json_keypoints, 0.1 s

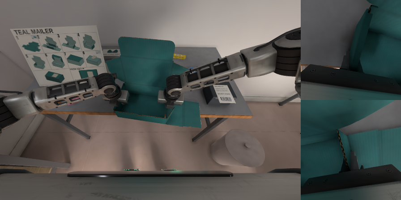R 415 -92 17, 19 -2 -98, -12 -99 0, 2. L 428 151 21, 22 -4 -97, -15 -99 0, 9. Base. Head 0 56. Camera 110 0 520, 56 0 -83, 0 -100 0
{"right": {"points": [392.1, -89.9, 135.1, 416.7, -81.2, 17.4, 414.0, -103.2, 17.3]}, "left": {"points": [401.2, 155.7, 137.6, 425.9, 137.0, 20.8, 430.2, 165.8, 20.7]}, "base": [0.0, 0.0, 0.000], "head": [-0.002, 0.978]}

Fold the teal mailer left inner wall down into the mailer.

{"right": {"points": [392.0, -87.9, 134.8, 419.0, -67.8, 17.4, 413.5, -112.6, 17.2]}, "left": {"points": [400.1, 155.2, 133.8, 425.2, 137.2, 17.0, 428.9, 163.8, 16.9]}, "base": [-0.1, 0.0, 0.000]}
